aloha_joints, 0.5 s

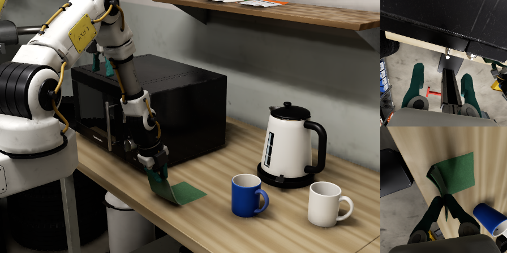R joints -27 54 -8 113 3 -2 -69, 445 -65 947, 29 0 -96, 96 -1 29, 3. L joints 12 23 1 103 -1 55 -10, 467 255 1185, 0 0 -100, 0 -100 0, 72. Torso joints 847. Camera -245 -1017 1552, 60 71 -36, 77 -64 0
[0.204, 0.399, 0.022, 1.789, -0.010, 0.953, -0.176, 1.00, -0.473, 0.944, -0.143, 1.966, 0.046, -0.037, -1.204, 0.04, 0.847]

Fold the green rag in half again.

[0.204, 0.397, 0.022, 1.791, -0.010, 0.953, -0.176, 1.00, -0.228, 1.206, 0.008, 1.320, -0.012, 0.603, -1.322, 0.00, 0.846]
